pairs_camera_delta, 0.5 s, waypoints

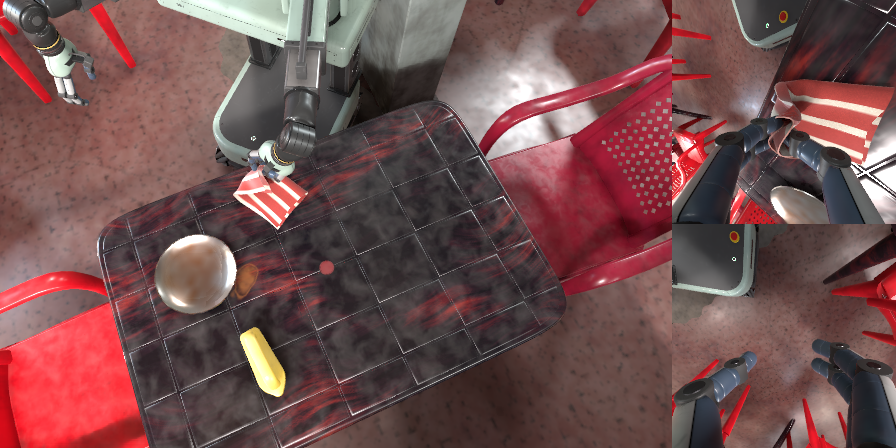R -635 -347 1194, 0 34 94, -18 92 -34, 60, tips 0 -39 146, 12 38 147, -12 38 147. L -178 -134 1169, -42 15 90, 68 71 20, 1, tips 0 4 146, 12 -9 149, -12 -20 146. Camera 1860, 0 -34 -94

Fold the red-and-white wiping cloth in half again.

R: position x=+0 y=+0 z=+0 grip=+1 thumb thumb_x=+0 thumb_y=+0 thumb_z=+0 index index_x=+0 index_y=+0 index_z=+0 middle middle_x=+0 middle_y=+0 middle_z=+0 | L: position x=+16 y=+17 z=+7 rotation rx=+6.8 ry=-7.7 rz=+2.8 grip=-1 thumb thumb_x=+0 thumb_y=-7 thumb_z=-3 index index_x=+0 index_y=+9 index_z=-4 middle middle_x=+0 middle_y=+0 middle_z=+0
